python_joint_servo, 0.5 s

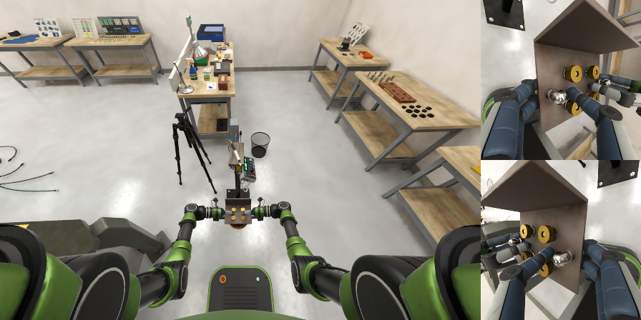R joints 2 3 58 81 -83 53, 445 -37 10, 13 62 -78, 7 -79 -61, 23, tips 0 -18 146, 12 25 149, -12 18 147. L joints 6 1 62 80 -84 53, 444 63 13, 18 -60 -78, -5 -79 60, 27, tips 0 18 145, 12 -30 149, -12 -22 147. Torso joints 789. Base. Head 0 52. Camera 108 0 969, 62 0 -79, 0 -100 0
right.servo_j([0.027, 0.054, 1.012, 1.405, -1.448, 0.928])
right.gripper.move(0.023)
right.move_thumb(0.000, -0.018, 0.146)
right.move_index(0.012, 0.025, 0.149)
right.move_middle(-0.012, 0.018, 0.147)
left.servo_j([0.100, 0.011, 1.076, 1.389, -1.468, 0.917])
left.gripper.move(0.027)
left.move_thumb(0.000, 0.018, 0.145)
left.move_index(0.012, -0.030, 0.149)
left.move_middle(-0.012, -0.022, 0.147)
torso.move(0.789)
base.move(0.000, 0.000, 0.000)
head.move(0.001, 0.901)

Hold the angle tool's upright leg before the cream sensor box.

right.servo_j([0.020, 0.032, 1.060, 1.395, -1.444, 0.943])
right.gripper.move(0.007)
right.move_index(0.012, 0.016, 0.146)
right.move_middle(-0.012, 0.013, 0.146)
left.servo_j([0.094, -0.011, 1.121, 1.379, -1.467, 0.928])
left.gripper.move(0.012)
left.move_index(0.012, -0.017, 0.147)
left.move_middle(-0.012, -0.015, 0.145)
torso.move(0.790)
base.move(0.107, 0.006, -0.016)
head.move(-0.001, 0.901)
